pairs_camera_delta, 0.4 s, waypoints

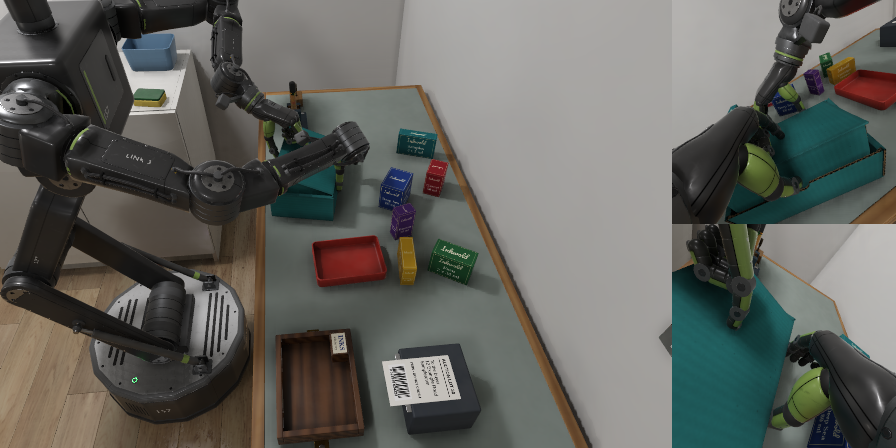R 16 -128 1140, -6 62 78, 16 -77 62, 81, tips 15 -1 124, 21 94 125, 4 94 125, -12 95 122, -27 92 108. L -111 -174 1119, 22 85 47, -96 11 26, 37, tips 14 -13 125, 15 -85 126, 6 -43 74, -10 -40 66, -21 -39 59. Base. Camera 789, 1 -69 -72

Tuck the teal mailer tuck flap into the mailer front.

R: position x=+0 y=+0 z=+0 rotation rx=+0.0 ry=-0.1 rz=+0.0 grip=-6 thumb thumb_x=+0 thumb_y=+7 thumb_z=+2 index index_x=+0 index_y=-5 index_z=+1 middle middle_x=+0 middle_y=-2 middle_z=+0 ring ring_x=+0 ring_y=+0 ring_z=+0 little little_x=-1 little_y=+3 little_z=-2 | L: position x=-4 y=+4 z=+6 rotation rx=+0.8 ry=-4.8 rz=+4.5 grip=-17 thumb thumb_x=+1 thumb_y=-11 thumb_z=-1 index index_x=+0 index_y=+6 index_z=+0 middle middle_x=+0 middle_y=+0 middle_z=-3 ring ring_x=+0 ring_y=+0 ring_z=-3 little little_x=+0 little_y=-1 little_z=-2 | base forward=+0 left=+0 turn_left=+0.0
